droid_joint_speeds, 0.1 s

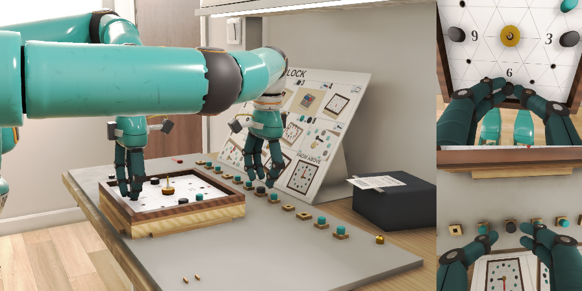R joints 110 31 -68 53 86 -89 -45, 642 -38 56, 1 8 -100, 0 100 8, 31, tips 0 -25 146, 12 23 146, -12 23 147. L joints 124 38 -87 115 -82 81 12, 366 -10 64, -1 7 -100, -1 -100 -7, 9, tips 0 13 145, 12 -13 147, -12 -12 147. Torso joints 380. Base. Camera 121 -825 337, 46 86 -22, 88 -47 -1

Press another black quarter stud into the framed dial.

[0.00, -0.01, 0.00, -0.01, 0.00, 0.00, 0.00, 0.75, 0.000, 0.000, 0.000, 0.000, 0.000, 0.000, 0.000, 0.000, 0.000, -0.04, -0.01, -0.03, 0.00, -0.05, -0.03, 0.00, 1.00, 0.000, 0.000, 0.000, 0.000, 0.000, 0.000, 0.000, 0.000, 0.000, 0.000, 0.000, 0.000, 0.00]
